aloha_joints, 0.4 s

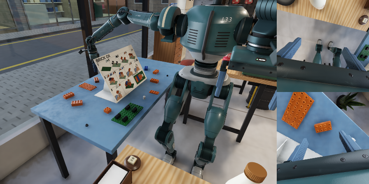R joints 53 104 -107 57 -47 55 -23, 107 -764 111, 0 1 -100, -63 -77 -1, 84. L joints 86 30 -62 84 83 -115 51, 512 169 360, 0 0 -100, 0 -100 0, 110. Torso joints 379. Base. Camera 946 109 575, -75 -43 -50, -50 87 0
[1.497, 0.528, -1.086, 1.468, 1.452, -2.007, 0.898, 1.00, 0.930, 1.808, -1.861, 0.990, -0.828, 0.958, -0.404, 0.76, 0.379, 0.000, 0.000, 0.000]

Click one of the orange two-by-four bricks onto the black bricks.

[1.497, 0.528, -1.086, 1.469, 1.452, -2.007, 0.899, 1.00, 0.939, 1.673, -2.074, 0.876, -0.595, 0.859, -0.521, 0.76, 0.379, 0.000, 0.000, 0.000]
